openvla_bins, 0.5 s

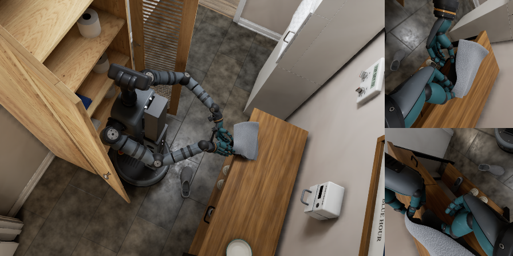R 228 80 1750, 78 62 -10, -48 69 54, 27, tips 15 26 124, 21 68 125, 4 68 125, -12 69 121, -28 70 109. L 231 126 1654, 91 36 19, 11 23 -97, 2, tips 15 -35 126, 22 -53 126, 4 -52 127, -13 -48 123, -28 -49 109. Camera 2402, 13 -37 -92

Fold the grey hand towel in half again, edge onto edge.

133 132 129 127 131 129 79 128 128 128 128 130 128 128 130 128 128 128 128 128 129 128 128 128 128 128 127 128 0 128 128 128 128 128 128 128 128 128 128 128 128 128 128 128
